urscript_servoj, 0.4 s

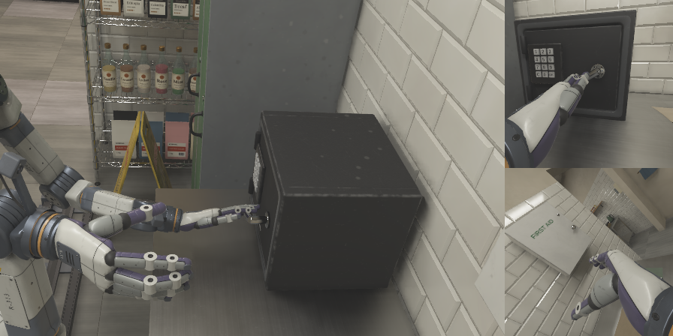R joints 49 29 23 130 15 -93 90, 509 -439 493, 96 27 1, 27 -96 3, 96, tips 15 -12 123, 21 106 124, 4 106 125, -13 107 122, -28 104 102. L joints 24 6 -41 93 -38 -43 94, 664 -17 62, 69 -46 -56, -73 -42 -54, 31, tips 56 -104 74, 27 -143 96, 4 -157 98, -18 -150 91, -40 -121 88. Torso joints 730. Base. Camera 508 -930 963, 16 80 -58, 99 -12 11
servoj([0.8553, 0.5009, 0.4054, 2.2696, 0.2570, -1.6303, 1.5634]) # right
rq_move(0) # right
set_thumb([0.015, -0.012, 0.123]) # right
set_index([0.021, 0.106, 0.124]) # right
set_middle([0.004, 0.106, 0.125]) # right
set_ring([-0.013, 0.107, 0.122]) # right
set_little([-0.028, 0.104, 0.102]) # right
servoj([0.4242, 0.0994, -0.7071, 1.6190, -0.6646, -0.7568, 1.6450]) # left
rq_move(172) # left
set_thumb([0.056, -0.104, 0.074]) # left
set_index([0.027, -0.143, 0.096]) # left
set_middle([0.004, -0.157, 0.098]) # left
set_ring([-0.018, -0.150, 0.091]) # left
set_little([-0.040, -0.121, 0.088]) # left
set_torso([0.730])
set_base([0.000, 0.000, 0.0000])

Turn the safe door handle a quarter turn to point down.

servoj([0.8505, 0.5006, 0.4122, 2.2603, 0.2607, -1.6202, 1.5593]) # right
servoj([0.3887, 0.0133, -0.6731, 1.5357, -0.7368, -0.6325, 1.9559]) # left
rq_move(188) # left
set_thumb([0.055, -0.104, 0.075]) # left
set_index([0.027, -0.140, 0.100]) # left
set_middle([0.004, -0.149, 0.107]) # left
set_ring([-0.018, -0.136, 0.106]) # left
set_little([-0.040, -0.123, 0.085]) # left
set_base([0.000, 0.000, -0.0005])
